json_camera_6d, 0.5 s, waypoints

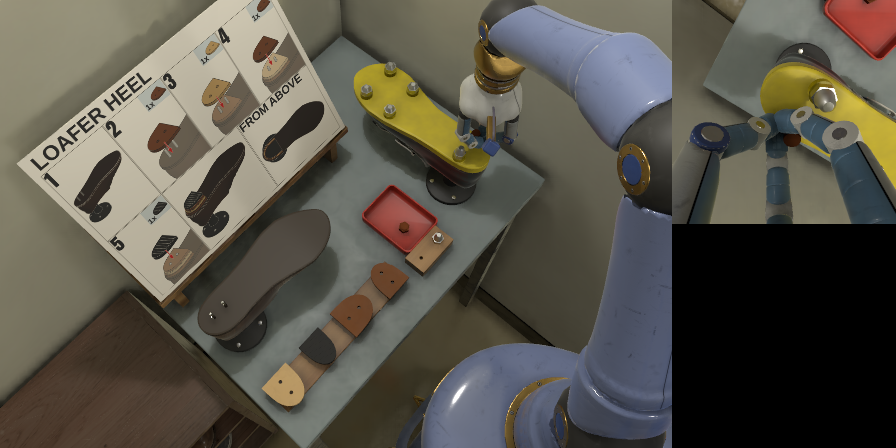R 227 -139 977, 7 40 91, -80 -53 29, 2, tips 0 -11 146, 8 -5 144, -6 -4 145. Base. Camera 1008, -5 -40 -92
{"arm": {"position": [0.227, -0.139, 0.977], "rotation": [-0.595, 0.751, -0.285, -0.801, -0.526, 0.287], "gripper": 0.002, "thumb": [0.000, -0.011, 0.146], "index": [0.008, -0.005, 0.144], "middle": [-0.006, -0.004, 0.145]}, "base": [0.000, 0.000, 0.000]}

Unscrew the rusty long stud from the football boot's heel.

{"arm": {"position": [0.220, -0.143, 0.976], "rotation": [-0.794, 0.577, -0.191, -0.604, -0.713, 0.356], "gripper": 0.016, "thumb": [0.000, -0.016, 0.147], "index": [0.015, 0.006, 0.146], "middle": [-0.014, 0.007, 0.147]}, "base": [0.000, 0.000, 0.000]}
